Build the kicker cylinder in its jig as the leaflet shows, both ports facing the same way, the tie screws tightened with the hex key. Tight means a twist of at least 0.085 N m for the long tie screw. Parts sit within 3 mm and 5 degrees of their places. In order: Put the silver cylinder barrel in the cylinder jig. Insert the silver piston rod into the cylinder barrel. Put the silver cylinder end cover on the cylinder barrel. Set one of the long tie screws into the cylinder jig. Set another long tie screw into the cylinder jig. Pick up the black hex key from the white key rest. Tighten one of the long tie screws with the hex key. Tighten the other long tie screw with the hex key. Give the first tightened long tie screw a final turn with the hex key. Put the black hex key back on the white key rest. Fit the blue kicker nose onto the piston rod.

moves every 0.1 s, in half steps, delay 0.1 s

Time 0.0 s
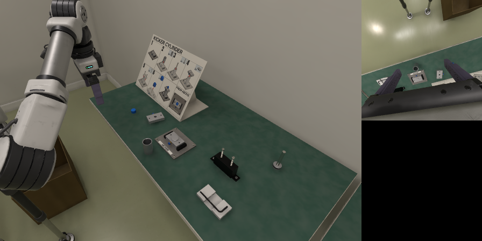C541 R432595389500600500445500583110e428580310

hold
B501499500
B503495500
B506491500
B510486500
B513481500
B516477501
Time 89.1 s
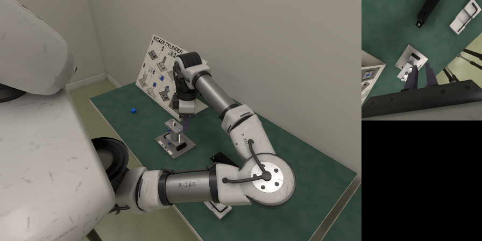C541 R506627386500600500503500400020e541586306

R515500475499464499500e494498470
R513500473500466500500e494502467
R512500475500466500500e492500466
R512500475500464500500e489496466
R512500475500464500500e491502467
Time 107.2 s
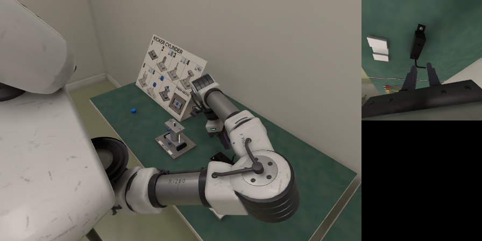C541 R544637375542589483533502595026e535575297

R507496493500472517500e502530465
R507498493500474517500
R504498493500474517500
R504496490498472516500
R504496490498472516500
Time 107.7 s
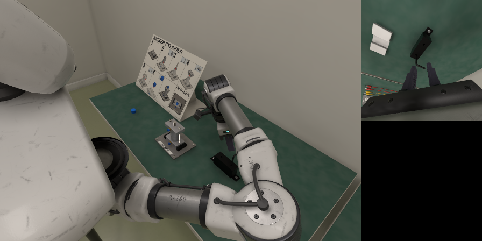C541 R545637373530595493506506600026e535582288

R504498490500472517500
R506496492500472517500
R504496490500472517500
R503498492498472516500
R503496492500472514500
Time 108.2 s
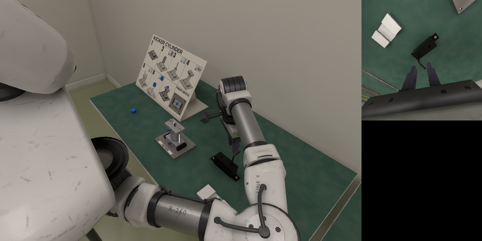C541 R546636370516599498478505597026e535589282

R503496492500472517500
R504496490500472517500e496504490
R504500490500472514500e492488491
R503504492500472511500e496496496
R502510496498476507500
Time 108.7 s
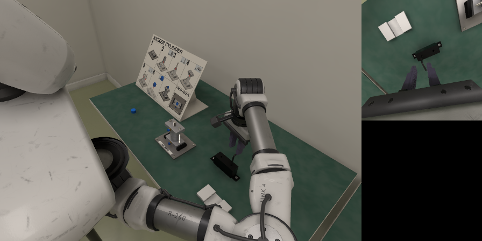C541 R547635367502600500452501588026e534592279

R501514499499478501500
R500514500500482500500
R499510501500488500500
R500506500500492500500
R500504500
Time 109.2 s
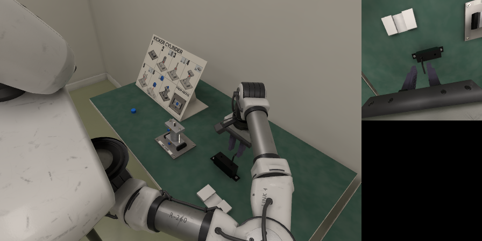C541 R547638367500600500438500579026e535594279

R500502500500498500500
hold
hold
R500506500
R500512500500500500497
R500518500499500501500
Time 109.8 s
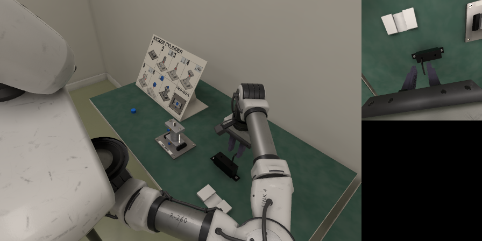C541 R547639367500600500437500578026e535595279

R500522500
R501528501499500501500
R501532501497500503496
R500534500
R500534497500500500500
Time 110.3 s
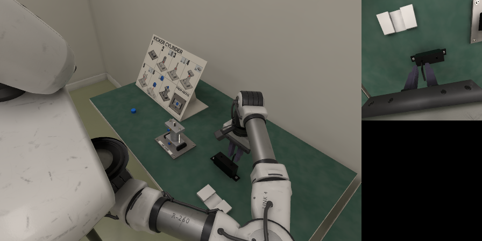C541 R547646367498600498437500578019e536598279

R499528499
R500522500500500500497
R499514501
R499508501
R500504500
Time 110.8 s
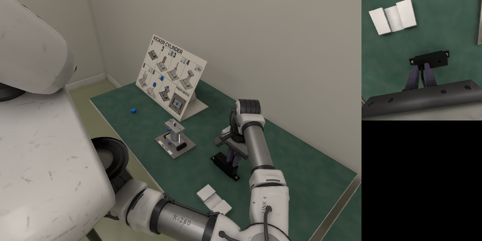C541 R547653367498600498437500578016e537602279

hold
R500500500500500500496
R500500500
R500500500500500500497
hold
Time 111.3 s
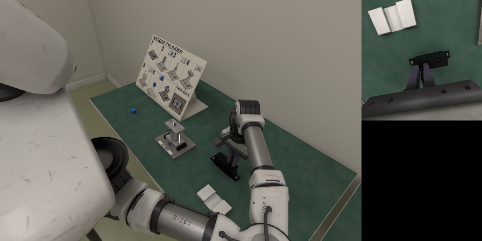C541 R547653367498600498437500578008e537602279

R500500500500500500493
hold
hold
hold
R500490500
R500476500
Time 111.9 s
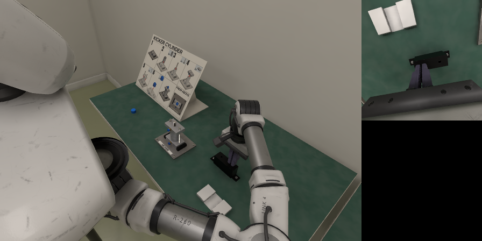C541 R547653367498600498437500578005e537602279

R500460500
R500448500
R501438501
R498432504
R487436510
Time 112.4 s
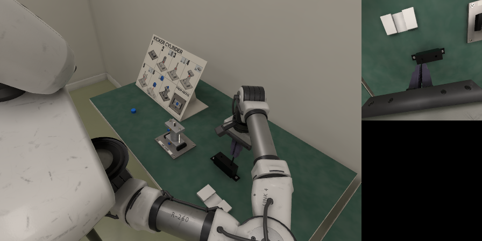C541 R547639368498600498437500578005e536596280

R477444516
R463458528
R451470536501500499500
R444478540
R440478541
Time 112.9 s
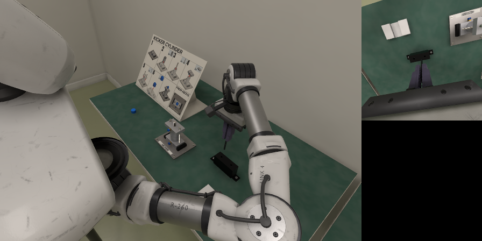C541 R538627374499600499437500578005e536588286

R440478544
R440478544e502466545
R438476543
R438474540501500499500
R438474540
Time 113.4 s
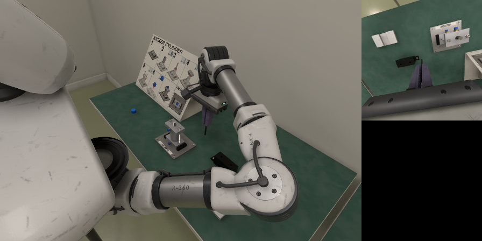C541 R521621386499600499437500578005e537580298

R440476541
R443480541e507496560
R444486543503500500500e509506564
R444494546e501496565
R441498545e501500571
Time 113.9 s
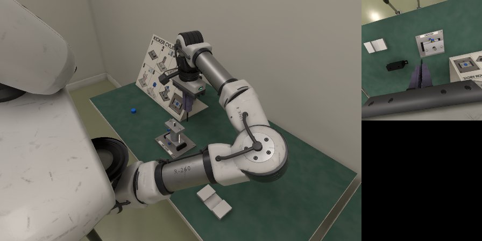C541 R505616397500600500437500578005e538576313

R440500547e503510578
R445502547e496504573
R460510536
R473518521
R487524510
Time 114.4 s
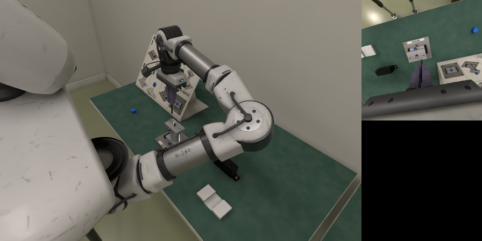C541 R491617409500600500437500578005e537575332

R496526504
R500520500
R500512500
R500506500
hold
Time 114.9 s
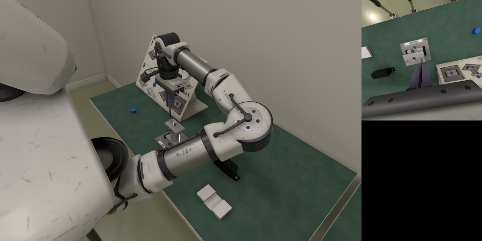C541 R490622409500600500437500578005e538577334

R501502499
hold
R500500500
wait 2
R500504500
R500506500
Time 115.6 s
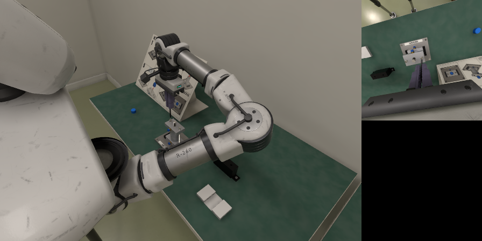C541 R490622409500600500437500578005e538578334

R500506500
R500504500
hold
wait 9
R500498500
hold
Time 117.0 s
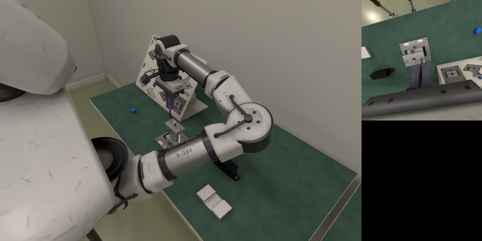C541 R490624409500600500437500578005e538578334

hold
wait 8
R500502500
R500504500
hold
R501502499
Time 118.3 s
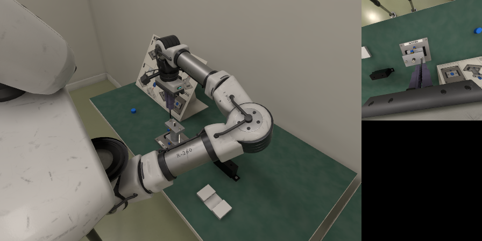C541 R490624409500600500437500578005e538578334

R501504499
R500504500
hold
R500502500
R500504500
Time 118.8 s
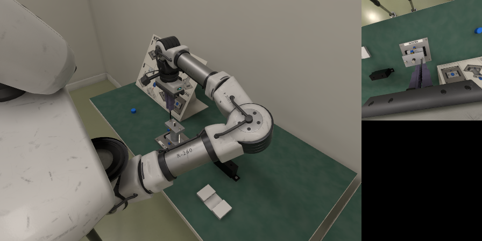C541 R490625409500600500437500578005e538578333

hold
R500502500
R500502500
R500504500
R500504500
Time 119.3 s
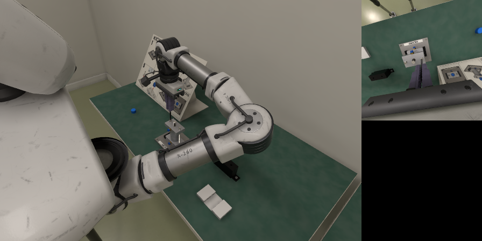C541 R490625409500600500437500578005e539579333

hold
R500502500
R500504500
hold
hold
R500500500
hold
hold
hold
hold
hold
R500502500
R500504500
hold
R500506500
hold
R500504500
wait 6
R501504501
hold
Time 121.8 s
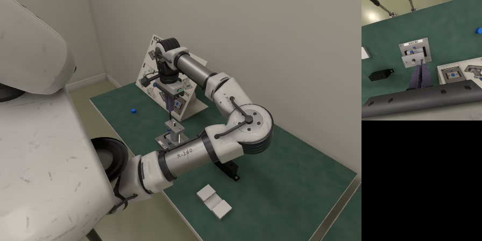C541 R490626409500600500437500578005e539579334

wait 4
R500502500
hold
R500504500
hold
R499504501
hold
hold
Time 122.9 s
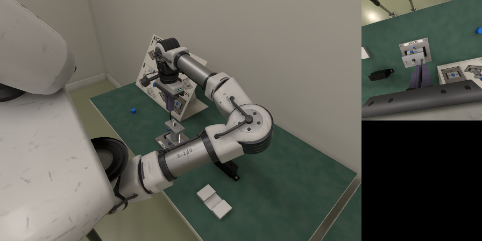C541 R490626409500600500437500578005e539579334

R500504500
hold
hold
hold
R501504499
hold
hold
hold
hold
R500504500
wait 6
R500500500
R500498500
R500496500
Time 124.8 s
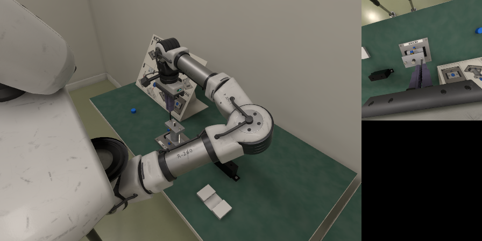C541 R490626409500600500437500578005e539579333

R501494501499500501500
hold
R500498500
hold
hold
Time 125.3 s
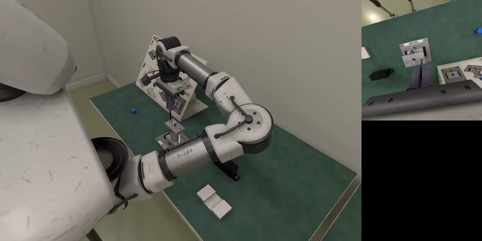C541 R490625409499600500437500578005e539579334

hold
hold
hold
hold
hold
hold
hold
hold
R501500501
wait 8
R499500501
hold
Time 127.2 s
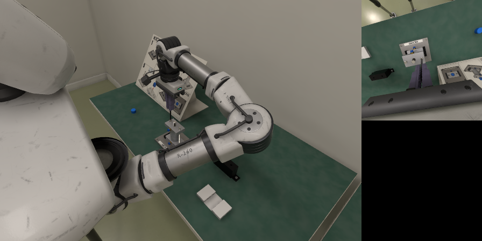C541 R491625410499600500437500578005e539579334

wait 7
R499502499
R499504499
R500504500
R500504500
R500504500
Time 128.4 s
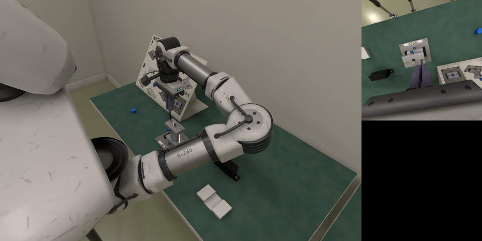C541 R490625410499600500437500578005e539579334

R501504501
R501504501
R501504501
R500500500
hold
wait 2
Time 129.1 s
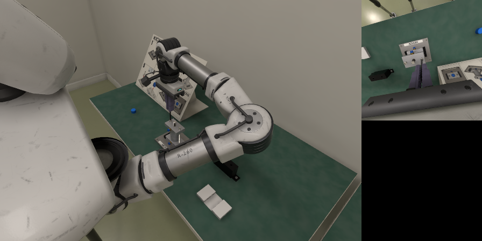C541 R490626409499600500437500578005e539579334

hold
R500500500
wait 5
R500502500
R500504500
hold
R500506500500504500500
R500504500500510500500
R500504500500514500500
R500504500500516500500
R500504500500516500500
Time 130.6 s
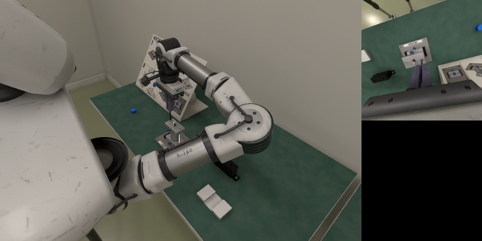C541 R490626409500600500442500581005e538579333

R500504500500516500500
R500504500500518500500
R500504500500518500500
R501504501499516501500
R501504501499516501500
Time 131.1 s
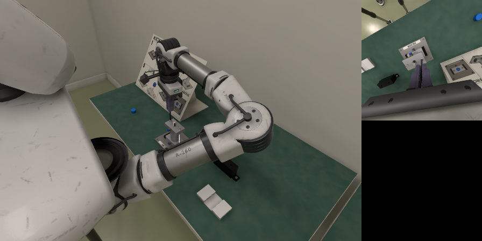C541 R490626409500600500455500589005e538576333

R500504500500516500500
R500504500501516499500
R500504500500516500500
R500504500500518500500
R500504500500518500500
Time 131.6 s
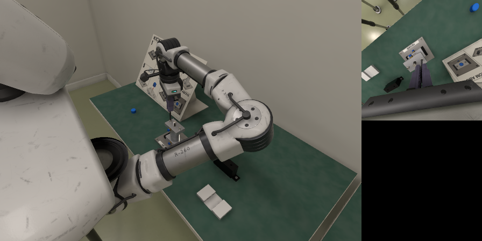C541 R490626409499600500469500595005e537575332

R499504501499516499500
R499504501499516499500
R500504500500516500500
R501504499501516501500
R500504500500516500500
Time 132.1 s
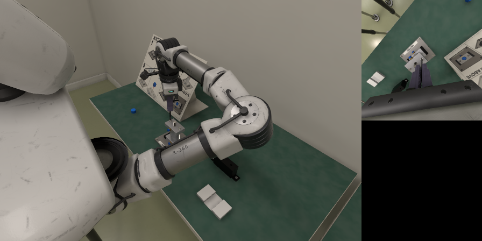C541 R490626409500600500484500599005e536572331

R500504500500516500500
R500504500500518500500
R500504500500518500500
R500504500500516500500
R500504500500516500500
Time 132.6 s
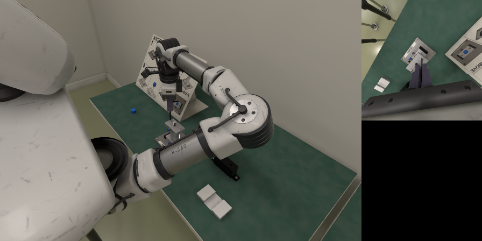C541 R490626409500600500499500600005e535570330

R500506500500516500500
R500504500500516500500
R500504500500516500500
R500504500500518500500
R500504500500518500500
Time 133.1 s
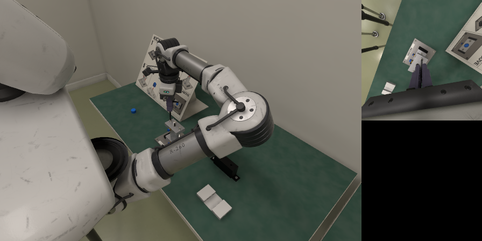C541 R490626409500600501514500599005e534568330

R500504500500516500500
R500504500500516500500
R500504500500516500500
R501504501499516501500
R501504501499516501500
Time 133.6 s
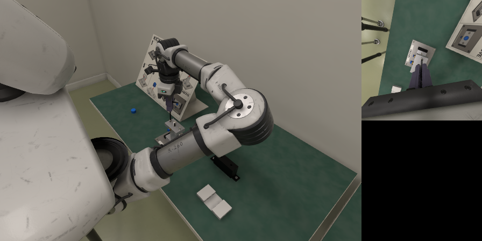C541 R490626409500600501529499596005e532566329

R500504500500518500500
R500504500501518499500
R500504500500516500500
R500506500500516500500
R500504500500516500500
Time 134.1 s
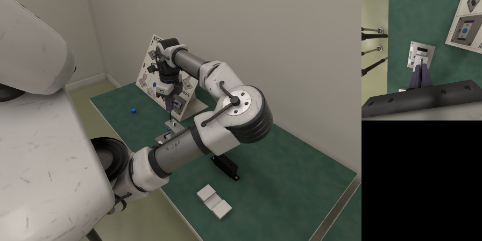C541 R491626409499600500543500590005e531564328

R500504500500516500500
R500504500500516500500
R500504500500518500500
R500504500500518500500
R500504500500516500500
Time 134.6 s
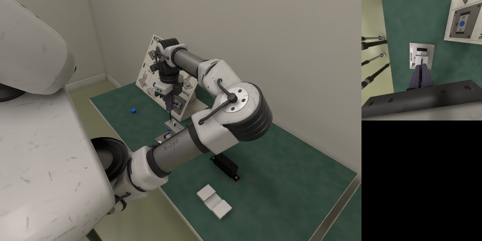C541 R491626409500600501557500582005e530562328

R500504500499516499500
R500504500499516499500
R500504500500516500500
R500504500500516500500
R500504500500518500500
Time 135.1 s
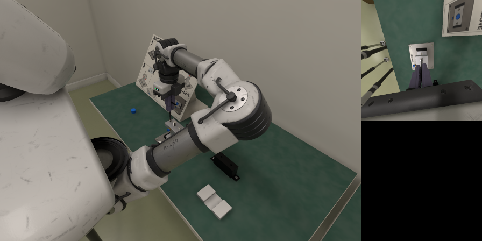C541 R491626409500600501568500573005e530562328

R500504500500518500500
R500506500500516500500
R500504500500516500500
R500504500500516500500
R500504500500516500500
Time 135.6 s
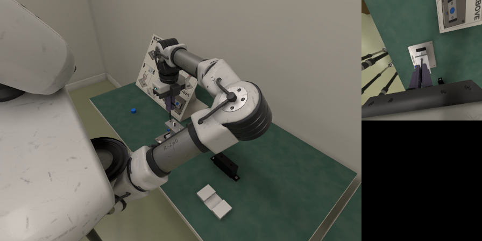C541 R491626409500600501579500562005e530562328

R500504500500516500500
R500504500500516500500
R500504500500518500500
R500504500500518500500
R500504500500516500500
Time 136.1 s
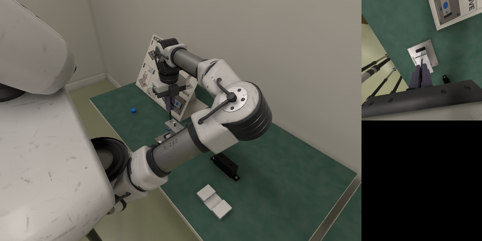C541 R491626409500600501587500549005e530562328

R500504500500516500500
R500504500500516500500
R500504500500516500500
R500506500500516500500
R500504500500516500500
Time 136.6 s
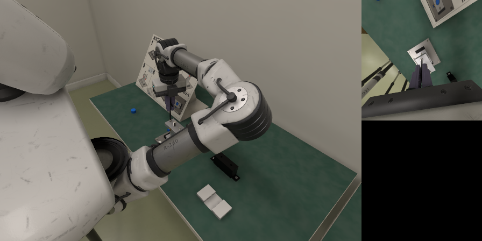C541 R491626409500600501594500535005e530562328

R500504500500516500500
R500504500500516500500
R500504500500518500500
R500504500500518500500
R500504500500516500500
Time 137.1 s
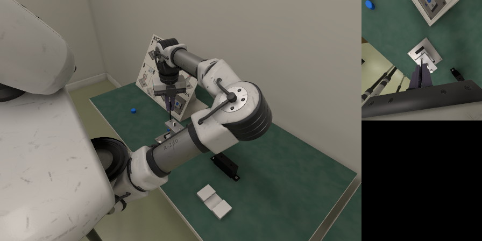C541 R491626409500600501598500520005e530562328

R500504500500516500500
R500504500500516500500
R500504500500516500500
R500506500499516499500
R500504500499516499500
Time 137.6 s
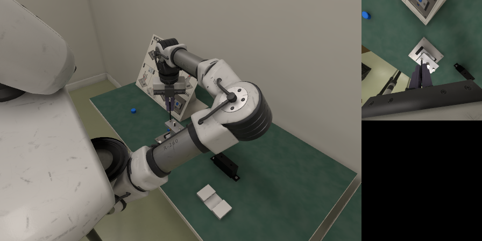C541 R491626409500600501600500505005e530562328

R501504501499516501500
R501504501499516501500
R500504500500518500500
R499504499501518499500
R500504500500516500500
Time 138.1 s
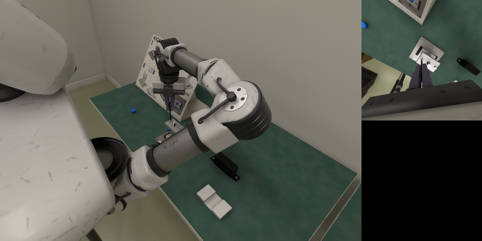C541 R491626409500600500599500490005e530562328

R500504500500516500500
R500504500500516500500
R500504500500516500500
R500504500500518500500
R500504500500518500500
